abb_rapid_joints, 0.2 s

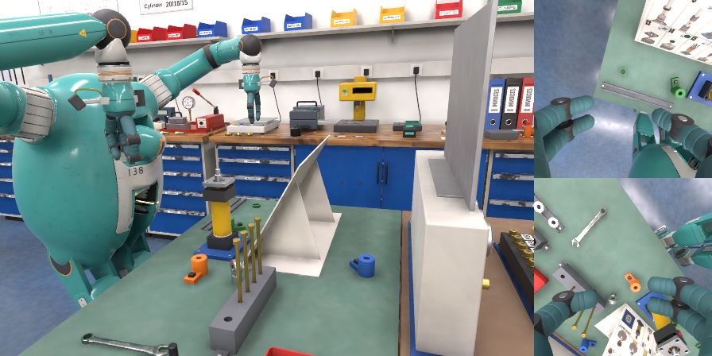R joints 89 89 -54 127 114 -99 -82, 321 -274 307, 0 0 -100, -81 59 0, 48, tips 0 -33 130, 12 32 131, -12 32 131. L joints 127 99 -103 120 -65 91 -32, 340 339 312, 0 0 -100, 26 -97 0, 60, tips 0 39 138, 12 -38 139, -12 -38 139. Torso joints 485. Base. Camera 816 -850 457, -33 91 -26, 94 33 -4
T_ROB_R: MoveAbsJ [89.0,89.3,-53.7,127.0,114.4,-99.2,-81.6], vmax, fine, tool0;
T_ROB_R: g_MoveTo 47.6;
T_ROB_R: Set_thumb [0.0,-33.0,129.8];
T_ROB_R: Set_index [11.5,31.7,130.8];
T_ROB_R: Set_middle [-11.5,31.7,131.0];
T_ROB_L: MoveAbsJ [127.1,98.7,-102.9,120.1,-65.0,90.9,-31.9], vmax, fine, tool0;
T_ROB_L: g_MoveTo 59.8;
T_ROB_L: Set_thumb [0.0,39.0,137.5];
T_ROB_L: Set_index [11.5,-37.8,138.5];
T_ROB_L: Set_middle [-11.5,-38.0,139.1];
Set_torso [484.5];
Set_base [0.0,0.0,0.0];

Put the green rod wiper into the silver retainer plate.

T_ROB_R: MoveAbsJ [89.0,89.2,-53.7,126.9,114.4,-99.2,-81.5], vmax, fine, tool0;
T_ROB_R: g_MoveTo 47.5;
T_ROB_R: Set_thumb [0.0,-32.8,129.8];
T_ROB_R: Set_index [11.5,31.8,130.8];
T_ROB_R: Set_middle [-11.5,31.8,130.9];
T_ROB_L: MoveAbsJ [123.7,99.2,-103.8,122.6,-67.8,87.0,-32.7], vmax, fine, tool0;
T_ROB_L: g_MoveTo 46.7;
T_ROB_L: Set_thumb [0.0,29.0,130.5];
T_ROB_L: Set_index [11.5,-31.8,134.5];
T_ROB_L: Set_middle [-11.5,-32.0,135.0];
